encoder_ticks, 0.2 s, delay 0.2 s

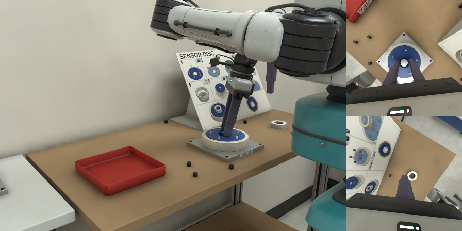R joints 92 56 -85 103 -88 96 -60, 457 -281 972, 0 0 -100, -95 -30 0, 0. L joints 98 9 -105 103 -92 84 -34, 398 21 899, 13 16 -98, 79 -62 0, 38. Torso joints 367. Base. Camera -253 765 1236, 74 -61 -29, -63 -77 0
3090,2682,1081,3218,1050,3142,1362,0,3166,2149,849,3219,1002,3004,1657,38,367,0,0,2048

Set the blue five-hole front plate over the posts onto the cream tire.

3090,2682,1081,3218,1050,3142,1362,0,3164,2150,849,3219,1001,3002,1656,48,367,0,0,2048
